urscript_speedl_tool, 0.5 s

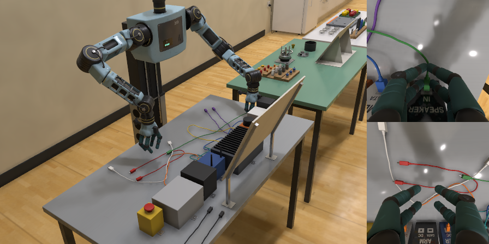R -201 931 1427, 0 100 0, 61 0 80, 25, tips 19 -20 131, 19 21 131, -19 20 131, -19 -21 131. L 337 1004 1848, 1 100 -1, 60 0 80, 0, tips 19 3 130, 19 -7 131, -19 -13 131, -19 9 130. Base. Camera 1051, -3 49 87, 100 6 0

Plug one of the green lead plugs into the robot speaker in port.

speedl(in_tool([0.001, 0.000, 0.000, 0.00, 0.00, 0.00]), a=5) # right
rq_move(198) # right
set_thumb([0.000, 0.000, 0.000]) # right
set_index([0.000, 0.000, 0.000]) # right
set_middle([0.000, 0.000, 0.000]) # right
set_ring([0.000, 0.000, 0.000]) # right
speedl(in_tool([-0.007, 0.000, -0.001, 0.00, 0.00, 0.00]), a=5) # left
rq_move(255) # left
set_thumb([0.000, 0.000, 0.000]) # left
set_index([0.000, 0.000, 0.000]) # left
set_middle([0.000, 0.000, 0.000]) # left
set_ring([0.000, 0.000, 0.000]) # left
set_base([0.000, 0.000, 0.000])
